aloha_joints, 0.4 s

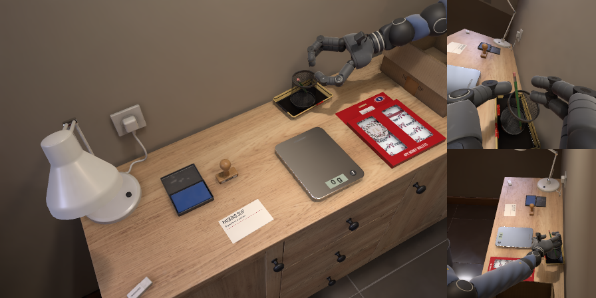R joints 47 86 -79 105 12 8 148, 790 -554 155, 85 44 -29, 52 -80 30, 32, tips 0 -28 159, 15 26 160, -15 27 160. Torso joints 733. Camera 701 353 872, 27 -58 -77, -94 -31 -9
[0.816, 1.503, -1.385, 1.824, 0.208, 0.148, 2.579, 0.21, 0.000, -0.028, 0.159, 0.015, 0.026, 0.160, -0.015, 0.027, 0.160, 0.733]

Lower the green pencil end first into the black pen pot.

[0.802, 1.624, -1.373, 1.901, 0.221, 0.187, 2.608, 0.21, 0.000, -0.028, 0.158, 0.015, 0.026, 0.160, -0.015, 0.027, 0.160, 0.732]
